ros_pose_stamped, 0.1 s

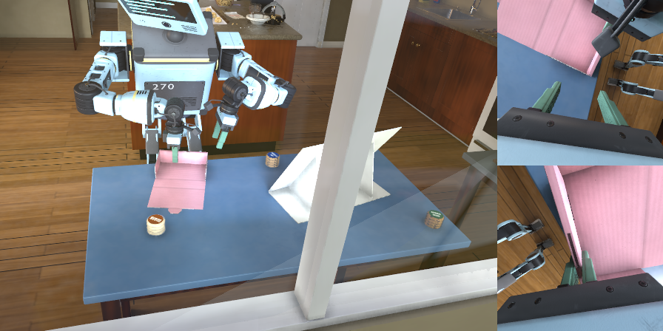R 488 -38 21, 0 0 -100, 98 -21 0, 8. L 535 115 120, 0 -26 -96, -100 -1 0, 70. Base. Camera 1890 -167 882, -81 25 -53, 24 97 8
right_pose: {position: {x: 0.4876, y: -0.0375, z: 0.0211}, orientation: {x: -0.779, y: -0.627, z: 0.000, w: 0.001}}
right_gripper: {position: 0.0080}
left_pose: {position: {x: 0.5349, y: 0.1154, z: 0.1198}, orientation: {x: 0.703, y: -0.698, z: 0.094, w: 0.094}}
left_gripper: {position: 0.0700}
base: {forward: 0.0000, left: 0.0000, turn_left: 0.000}

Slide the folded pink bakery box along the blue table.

right_pose: {position: {x: 0.4920, y: -0.0400, z: 0.0241}, orientation: {x: -0.795, y: -0.607, z: 0.000, w: 0.001}}
right_gripper: {position: 0.0058}
left_pose: {position: {x: 0.5349, y: 0.1156, z: 0.1200}, orientation: {x: 0.703, y: -0.698, z: 0.094, w: 0.094}}
base: {forward: 0.0001, left: 0.0000, turn_left: 0.000}
